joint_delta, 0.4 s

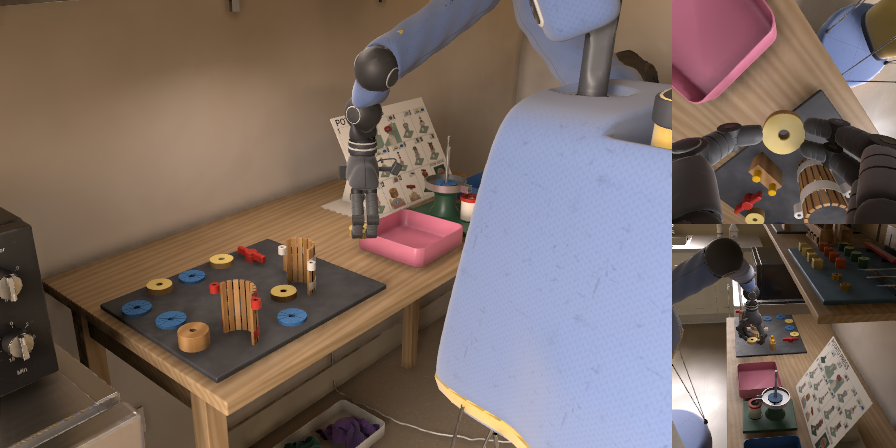R joints 127 25 -118 130 -61 19 48, 563 -53 107, 0 1 -100, -80 59 0, 45, tips 0 -36 161, 15 32 160, -15 31 159. Torso joints 560. Base. Camera -376 844 645, 70 -61 -37, -66 -75 0

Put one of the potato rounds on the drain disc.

R551591472505460541518485t500504499i500495498m500497499 T499 B500500500
